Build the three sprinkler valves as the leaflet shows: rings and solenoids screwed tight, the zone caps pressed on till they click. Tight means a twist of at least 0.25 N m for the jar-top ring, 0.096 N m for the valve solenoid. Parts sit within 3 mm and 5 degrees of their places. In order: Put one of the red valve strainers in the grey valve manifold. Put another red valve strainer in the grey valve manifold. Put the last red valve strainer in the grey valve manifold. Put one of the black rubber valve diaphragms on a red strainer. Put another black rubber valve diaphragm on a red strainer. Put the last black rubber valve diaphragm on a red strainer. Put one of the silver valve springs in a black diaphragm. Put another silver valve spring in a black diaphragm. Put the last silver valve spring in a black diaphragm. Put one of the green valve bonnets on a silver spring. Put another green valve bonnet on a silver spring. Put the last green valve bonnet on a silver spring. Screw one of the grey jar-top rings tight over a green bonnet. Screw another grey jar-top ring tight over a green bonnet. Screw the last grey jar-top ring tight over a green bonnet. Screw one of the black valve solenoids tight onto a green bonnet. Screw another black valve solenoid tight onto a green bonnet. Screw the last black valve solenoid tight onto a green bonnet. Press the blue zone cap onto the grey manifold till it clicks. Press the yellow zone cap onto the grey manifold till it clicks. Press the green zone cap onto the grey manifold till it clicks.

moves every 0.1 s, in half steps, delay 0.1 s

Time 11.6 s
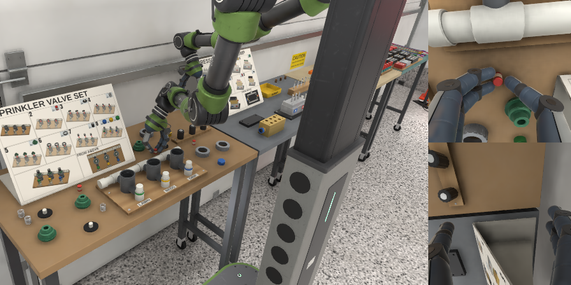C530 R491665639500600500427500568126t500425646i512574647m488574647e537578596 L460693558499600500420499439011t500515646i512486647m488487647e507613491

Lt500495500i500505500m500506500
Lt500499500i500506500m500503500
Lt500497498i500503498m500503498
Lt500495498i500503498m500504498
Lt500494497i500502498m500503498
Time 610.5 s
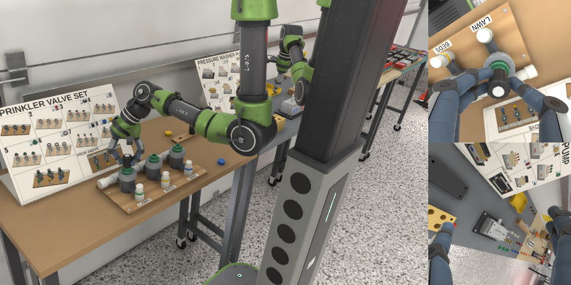C530 R582634644492571570492429570126t500425646i512574647m488574647e594610536 L446667494501600500401501489021t500520645i512482646m488481646e537607451

L504498498502572501500
L504498498502552501500
L504498498502532501500
hold
hold
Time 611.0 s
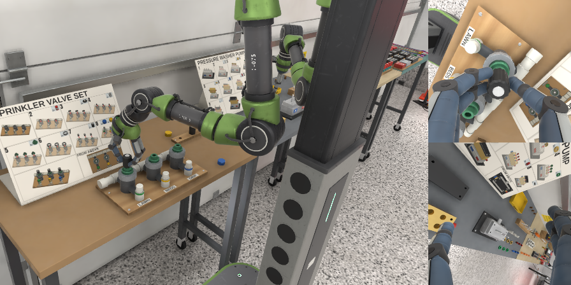C530 R582634644492571570492429570126t500425646i512574647m488574647e594610536 L446667494500600500403500525021t500520645i512482646m488481646e540607451

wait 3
Lt500496499i500503499m500502500
Lt500499500i500501500m500501500
Lt500501500i500498500m500499500
Lt500502500i500497500m500497500
Lt500503500i500495500m500496500
Lt500508499i500491500m500491500
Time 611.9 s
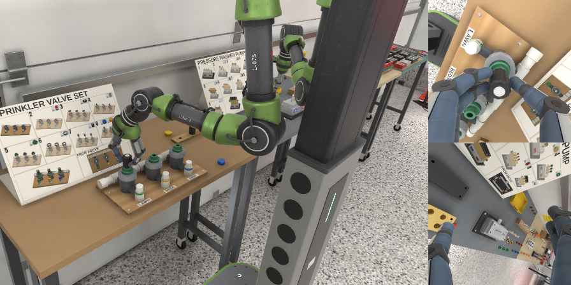C530 R582634644492571570492429570126t500425646i512574647m488574647e594610536 L446667494500600500403500526025t500522646i512481646m488480646e540607451

Lt500510499i500491500
Lt500506500
Lm500497500
hold
L501500498500490500500
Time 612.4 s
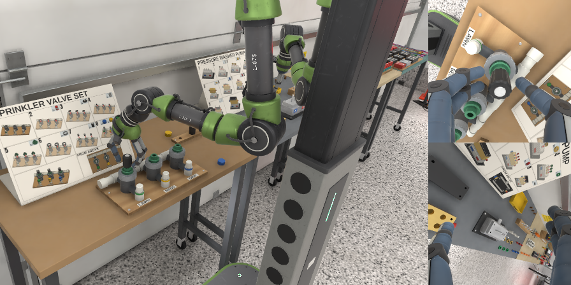C530 R582634644492571570492429570126t500425646i512574647m488574647e594610536 L446667494500600500403500526043t500531645i512471647m488471646e540607451

L501500498500474500500
L501500498500450500500
L501500498500422500500
L501498498500396500500
L501498498499376502500
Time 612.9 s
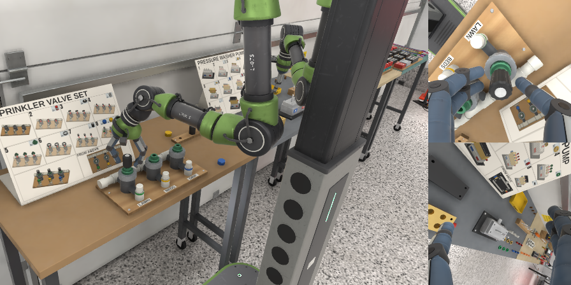C530 R582634644492571570492429570126t500425646i512574647m488574647e594610536 L447667494501600500400501496043t500531645i512471647m488471646e538607451

L498498499499364502500
L497498501499358502500
L497498501497366501500
L498498499497380501500
L499498497498402499500
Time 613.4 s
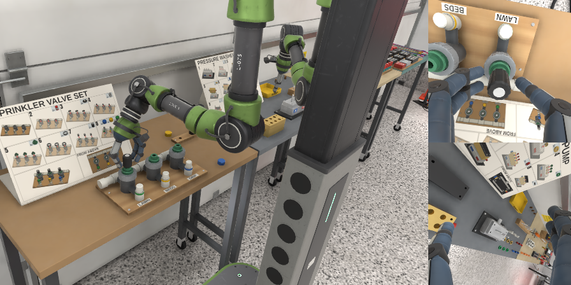C530 R582634644492571570492429570126t500425646i512574647m488574647e594610536 L446667494500600501444501417043t500531645i512471647m488471646e527609456

L501498498498426499500
L501498498499450497500
hold
hold
hold
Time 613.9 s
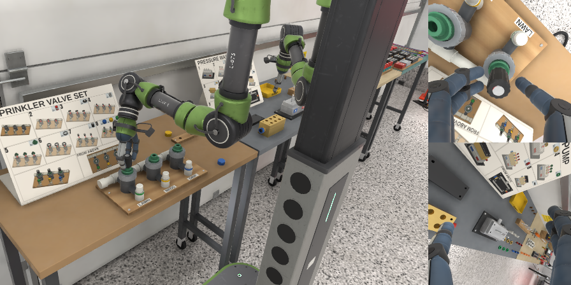C530 R582634644492571570492429570126t500425646i512574647m488574647e594610536 L446667494500600500484500401043t500531645i512471647m488471646e520610461

hold
Lt500496500i500504500m500504500
Lt500488500i500512500m500511500
Lt500488500m500511500
Lt500498500i500502500m500501500
Lt500494498i500504499m500504499
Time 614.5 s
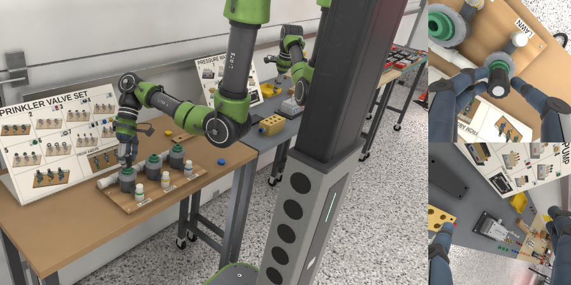C530 R582634644492571570492429570126t500425646i512574647m488574647e594610536 L446667494500600500484500401026t500522646i512479647m488479646e519610461

Lt500492497i500506498m500506498
Lt500491497i500508498m500508498
L503500499
L503500499500502500500m500505499
L503498499500512500500
L504498498500528500500
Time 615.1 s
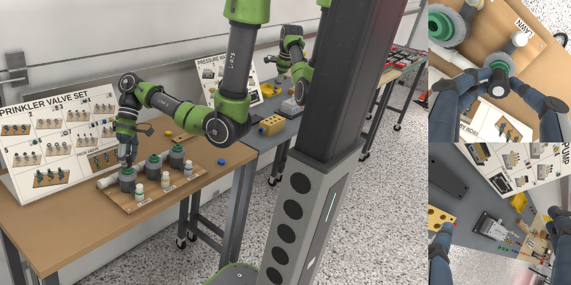C530 R582634644492571570492429570126t500425646i512574647m488574647e594610536 L446667494500600500484500401021t500520645i512482646m488481646e519610461

L502500497500550500500
L501500498500570500500
L503500499500588500500
L503498499501602503500
L503498499501610503500
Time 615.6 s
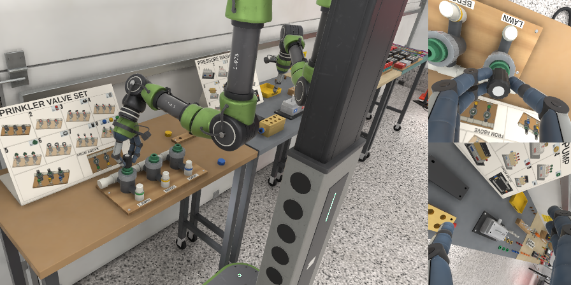C530 R582634644492571570492429570126t500425646i512574647m488574647e594610536 L446667494501600500445501417021t500520645i512482646m488482646e524610458

L504498498501616503500
L504498498500616500500
L504498498501614503500
L502498497501604503500
L502498497501592503500
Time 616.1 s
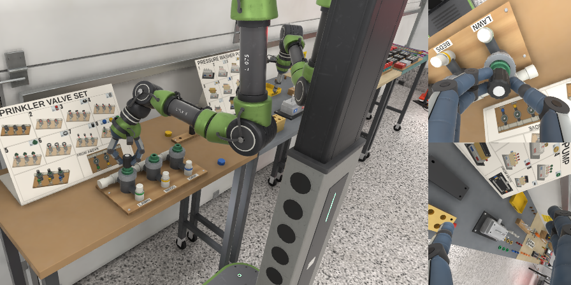C530 R582634644492571570492429570126t500425646i512574647m488574647e594610536 L446667495501600500402501481021t500520645i512482646m488482646e534608451

L502498497501574503500
L503500495501554503500
L503500495502532501500
L502498497502516501500
Li500504499
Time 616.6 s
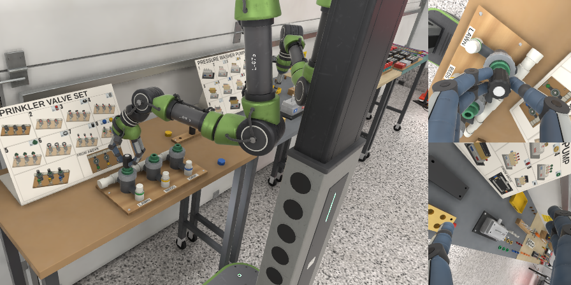C530 R582634644492571570492429571126t500425646i512574647m488574647e594610536 L446667495500600500403500524021t500520645i512482646m488482646e540607451

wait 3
Lt500496499i500502499m500502499
Lt500499500i500501500m500501500
Lt500502500i500498500m500498500
Lt500503500i500497500m500497500
L502500497t500503500i500496500m500496500
Lt500508500i500491500m500492500
